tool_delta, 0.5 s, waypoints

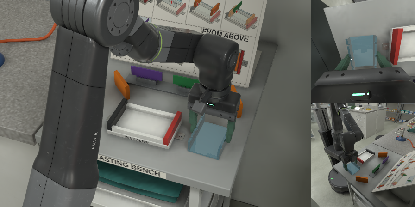R 124 787 808, 0 100 0, -92 0 39, 78. Camera 815, -1 65 76, 100 1 0

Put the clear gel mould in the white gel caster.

R500500494500500500494
